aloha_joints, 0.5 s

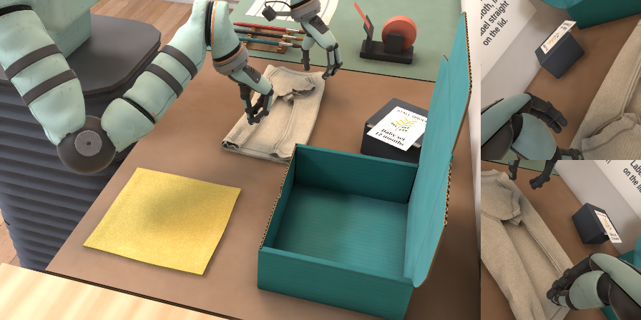R joints 38 24 -39 117 65 -125 91, 432 -71 58, -16 -3 -99, 97 17 -16, 0, tips 10 42 103, 19 39 104, 2 44 107. L joints 44 38 -38 104 63 -94 63, 524 132 59, -7 2 -100, -95 30 7, 33, tips 13 -17 105, 18 -62 105, 4 -62 105. Torso joints 245. Base. Camera 657 -894 642, -22 74 -63, 96 28 0
[0.776, 0.659, -0.655, 1.812, 1.106, -1.638, 1.103, 0.41, 0.013, -0.017, 0.105, 0.018, -0.062, 0.105, 0.004, -0.062, 0.105, 0.663, 0.426, -0.677, 2.044, 1.133, -2.185, 1.596, 0.00, 0.010, 0.042, 0.103, 0.019, 0.039, 0.104, 0.002, 0.044, 0.107, 0.245, 0.000, 0.000, 0.000]

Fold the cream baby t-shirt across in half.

[0.766, 0.699, -0.628, 1.830, 1.129, -1.558, 0.978, 0.41, 0.013, -0.016, 0.104, 0.018, -0.062, 0.105, 0.004, -0.062, 0.105, 0.670, 0.430, -0.694, 2.084, 1.100, -2.139, 1.537, 0.00, 0.010, 0.038, 0.104, 0.020, 0.041, 0.105, 0.002, 0.042, 0.106, 0.245, 0.000, 0.000, 0.000]
